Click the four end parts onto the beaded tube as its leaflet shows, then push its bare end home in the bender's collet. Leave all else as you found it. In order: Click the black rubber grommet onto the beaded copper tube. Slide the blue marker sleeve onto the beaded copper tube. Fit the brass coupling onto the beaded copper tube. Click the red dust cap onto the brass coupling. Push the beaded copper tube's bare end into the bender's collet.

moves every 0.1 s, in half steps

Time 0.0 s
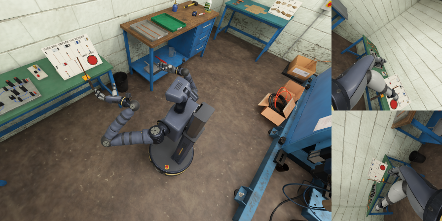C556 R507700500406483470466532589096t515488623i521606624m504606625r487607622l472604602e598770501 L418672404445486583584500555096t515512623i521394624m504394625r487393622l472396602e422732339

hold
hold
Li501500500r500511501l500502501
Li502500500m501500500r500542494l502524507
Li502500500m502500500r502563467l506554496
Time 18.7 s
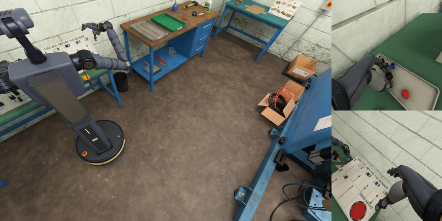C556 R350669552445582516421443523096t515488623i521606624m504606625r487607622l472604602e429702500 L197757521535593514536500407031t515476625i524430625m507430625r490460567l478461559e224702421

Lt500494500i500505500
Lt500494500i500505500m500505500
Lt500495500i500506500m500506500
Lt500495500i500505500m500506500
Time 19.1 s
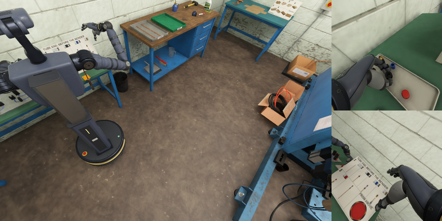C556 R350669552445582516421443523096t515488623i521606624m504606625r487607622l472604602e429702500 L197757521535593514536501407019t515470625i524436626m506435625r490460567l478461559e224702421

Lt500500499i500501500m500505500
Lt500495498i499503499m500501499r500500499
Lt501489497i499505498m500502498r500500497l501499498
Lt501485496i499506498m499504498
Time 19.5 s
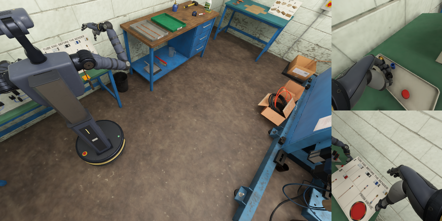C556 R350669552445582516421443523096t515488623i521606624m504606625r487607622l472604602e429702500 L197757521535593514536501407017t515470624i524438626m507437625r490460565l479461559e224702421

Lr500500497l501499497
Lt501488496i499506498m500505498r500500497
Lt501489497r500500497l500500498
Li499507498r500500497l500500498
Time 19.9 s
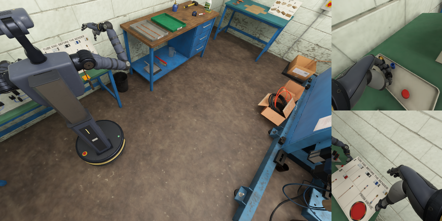C556 R350669552445582516421443523096t515488623i521606624m504606625r487607622l472604602e429702500 L197757521535593514536500407016t515468624i524437625m507437625r490460562l479460555e224702421

L500500500
L502482500r500499497l500499498
L502456500t501490498i499505499m499504499l500499498e481484487
L502424500t501492498i499504499r500499498l500499498
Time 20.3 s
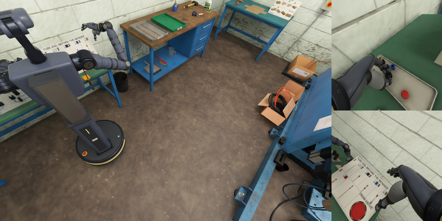C556 R349670552445582516421443523096t515488623i521606624m504606625r487607622l472604602e429702500 L197753521535593514536500407016t515468624i524438625m507437625r490459558l478459553e222701420

L508404497r500499498l500499498
L528400496500502500500
L546406495500504500500t502490497i499506498r500499499
L556410494500506498500t502489497m500505498r499499499
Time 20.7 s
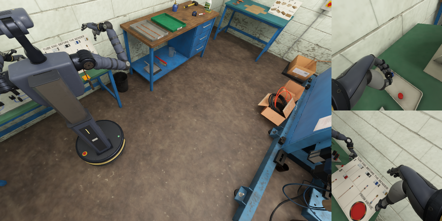C556 R349669552445582516421443523096t515488623i521606624m504606625r487607622l472604602e429702500 L203732520535593513535501406016t515468624i524437626m506437625r490458556l478458551e217696415

L558412494500506498500t502488496r499498499
L560414492500506500500
L562414492500506500500i499507498
L562412494498506498500t501489497
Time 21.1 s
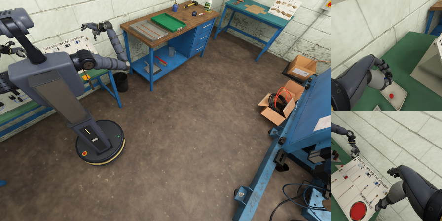C556 R349669552445582516421443523096t515488623i521606624m504606625r487607622l472604602e429702500 L216713518535593512531501405016t516468624i524437625m506437625r490457556l478458551e214692413

L560412494498506498500e489466513
L562414494500506498500
L562416492500506500500
L566418494500506500500
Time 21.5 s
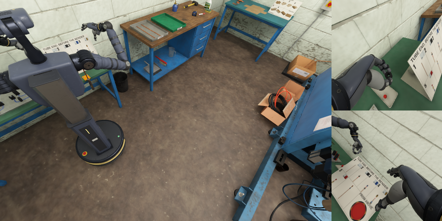C556 R349669552445582516421443523096t515488623i521606624m504606625r487607622l472604602e429702500 L229695517536593510527500404016t515468624i524438625m506437625r490457556l478458551e213686416

L572424493500506500500
L584438491500508498500
L592452490500508498500
L598470490500508500500
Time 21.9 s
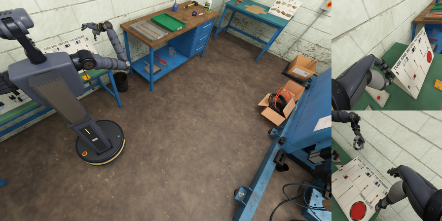C556 R349669552445582516421443523096t515488623i521606624m504606625r487607622l472604602e429702500 L247681515536593509522500403016t515468624i524438625m506437625r490457556l478458551e214681423

L602482489500510500500
L605494487498510498500
L605498487498510500500
L604500489500510500500t501490497i499506498
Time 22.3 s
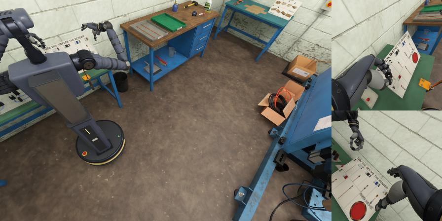C556 R349669552445582516421443523096t515488623i521606624m504606625r487607622l472604602e429702500 L269679513537593506516500401016t515468624i524438625m506437625r490457556l478458551e218681431

L604498489500510500500t501489497
L605500487500510498500
L605500487500510498500t501493498i499505499m500503499
L604506489500510500500
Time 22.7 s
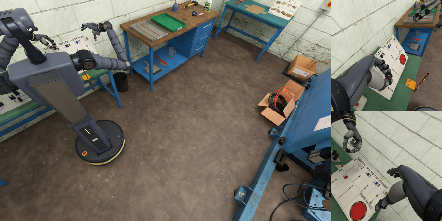C556 R349669552445582516421443523096t515488623i521606624m504606625r487607622l472604602e429702500 L292679510538593503508500400016t515468624i524437625m506437625r490457556l478458551e226681441

L603512487500510500500
L599528488500508500500e543506537
L592540490
L572540491500504498500
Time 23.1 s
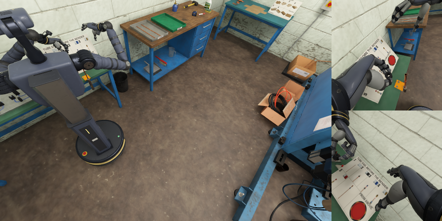C556 R350669552445582516421443523096t515488623i521606624m504606625r487607622l472604602e429702500 L314684508537593501503500400016t515469624i523438626m506437625r490457556l478458551e235682450

L550530493
L524516496
hold
hold
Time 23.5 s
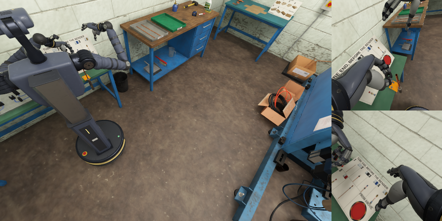C556 R349669552445582516421443523096t515488623i521606624m504606625r487607622l472604602e429702500 L320688507538593500501500400016t515469624i523438626m506437625r490457556l478458551e239685451

hold
L514504501502500502500
L528508500
L534510502
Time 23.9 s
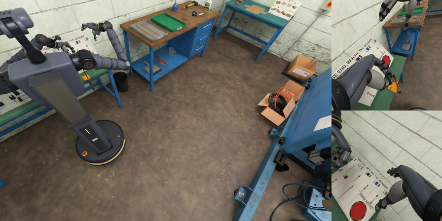C556 R349669552445582516421443523096t515488623i521606624m504606625r487607622l472604602e429702500 L324690507537593501501501400016t515469624i523438626m506437625r490457556l478458551e241685453

L532512502502500500500
L520514501
L506516500
L500516498
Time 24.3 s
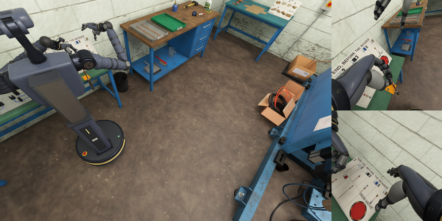C556 R350669552445582516421443523096t515488623i521606624m504606625r487607622l472604602e429702500 L328693508537593502501501400016t515469624i523438626m506437625r490457556l478458551e244686454

L500514498
L500516500t500491498
L500516502t500490498m500504499
L500510500t500492498m500503499
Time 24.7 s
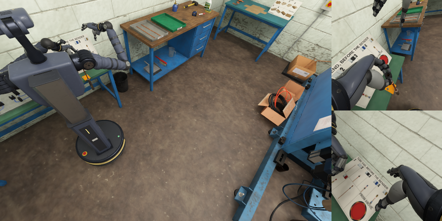C556 R350670552445582516421443523096t515488623i521606624m504606625r487607622l472604602e429702500 L328696508537593502501501400016t515468624i523438626m506437625r490457556l478458551e244688453

hold
hold
hold
L498510500t501489497i500506498m500505498r500500501
L498522500t502481494i499510497m500509497r500501501l501500501
